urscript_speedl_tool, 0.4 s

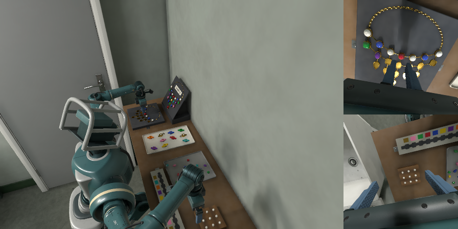R 43 888 504, 0 100 0, -31 0 95, 110. L -260 1059 1370, 1 100 0, 36 0 -93, 22. Base. Camera 1124, -3 63 78, 100 5 0

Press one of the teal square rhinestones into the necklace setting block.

speedl(in_tool([0.000, 0.000, 0.000, 0.00, 0.00, 0.00]), a=5) # right
rq_move(0) # right
speedl(in_tool([0.004, 0.246, -0.001, -0.01, 0.00, -0.11]), a=5) # left
rq_move(203) # left
set_base([0.000, 0.000, 0.000])
